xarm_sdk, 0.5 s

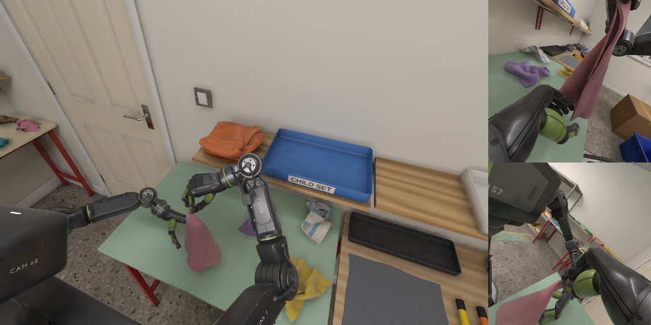R 407 -2 353, -22 36 -91, -48 77 42, 0, tips 15 37 125, 23 48 125, 4 50 125, -13 47 121, -28 49 109. L 391 59 138, -68 -53 -51, -62 79 0, 26, tips 15 -26 124, 21 -67 125, 4 -68 125, -13 -68 122, -28 -70 109. Base. Camera 65 -306 923, 69 28 -67, 38 -92 0
right.set_servo_cartesian([407.3, -2.2, 353.0, 155.1, 0.5, -148.1])
right.set_gripper_position(0)
right.move_thumb(15.0, 37.0, 125.1)
right.move_index(22.7, 48.3, 125.0)
right.move_middle(4.0, 50.0, 125.5)
right.move_ring(-12.5, 47.0, 121.2)
right.move_little(-28.0, 49.2, 109.1)
left.set_servo_cartesian([390.5, 59.1, 138.4, -179.4, -59.6, -142.3])
left.set_gripper_position(232)
left.move_thumb(14.9, -26.2, 123.9)
left.move_index(20.8, -67.2, 125.4)
left.move_middle(3.9, -67.7, 125.2)
left.move_ring(-12.9, -68.2, 121.9)
left.move_little(-27.9, -70.1, 108.9)
base.move(0.0, 0.0, 0.0)

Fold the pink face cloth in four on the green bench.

right.set_servo_cartesian([407.4, -2.2, 353.1, 155.1, 0.5, -148.0])
right.move_thumb(17.2, 60.3, 115.5)
right.move_index(19.9, 37.0, 120.6)
right.move_middle(4.4, 43.6, 122.1)
right.move_ring(-12.5, 47.8, 121.1)
right.move_little(-27.8, 49.7, 109.0)
left.set_servo_cartesian([389.3, 60.2, 138.8, -179.4, -59.7, -142.4])
left.set_gripper_position(231)
left.move_thumb(14.8, -26.4, 123.9)
left.move_index(20.9, -67.2, 125.4)
left.move_middle(3.8, -67.7, 125.2)
left.move_ring(-13.0, -68.2, 121.9)
left.move_little(-27.8, -70.1, 108.9)
base.move(-0.2, 0.0, 0.0)
